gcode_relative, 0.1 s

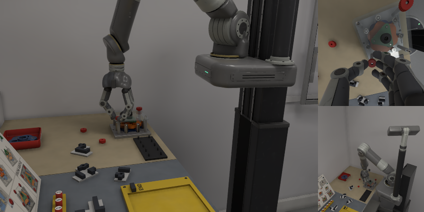R 467 -84 97, 0 0 -100, -97 24 0, 19, tips 0 -19 175, 30 13 176, 0 23 179, -30 14 176. Base. Camera 500 1081 467, -16 -95 -28, -99 16 2

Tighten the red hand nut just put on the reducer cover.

G91 G1 X-0.2 Y-0.4 Z-0.6 A0.2 B-0.2 C-11.2 S4.3
